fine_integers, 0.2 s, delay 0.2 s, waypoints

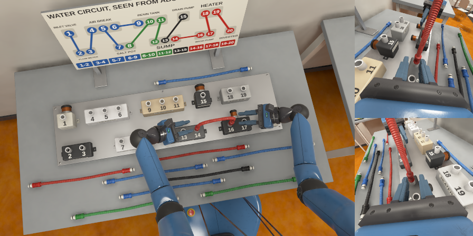R 487 -110 113, 15 87 -47, 99 -15 2, 29. L 487 122 114, 15 -87 -47, -99 -16 -2, 29. Base. Camera 270 206 1361, 21 -4 -98, -16 -99 0
48745,-10999,11301,-16948,-14738,-10422,2903,48749,12237,11426,17041,-14662,10422,2905,0,0,0

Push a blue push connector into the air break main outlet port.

54420,-13973,16606,-18289,-17250,-8955,2903,54366,15093,16671,18447,-17174,8946,2956,-2,-33,3
